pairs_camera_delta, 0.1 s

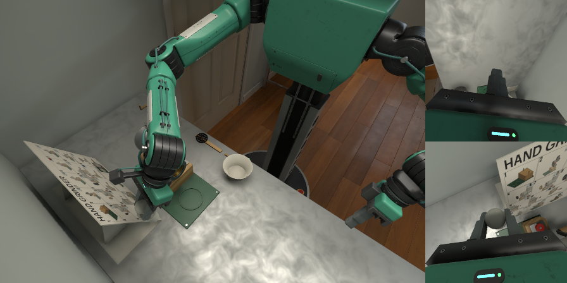R -184 178 635, -39 74 54, -59 -65 47, 35. L 354 206 615, -44 69 58, -55 30 -78, 0. Base. Camera 864, 2 -63 -77

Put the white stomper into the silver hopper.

R: position x=+1 y=-57 z=-28 rotation rx=+1.1 ry=-7.5 rz=-13.8 grip=-9 | L: position x=+0 y=+0 z=+0 rotation rx=+0.0 ry=+0.0 rz=+0.0 | base forward=+0 left=+0 turn_left=+0.0
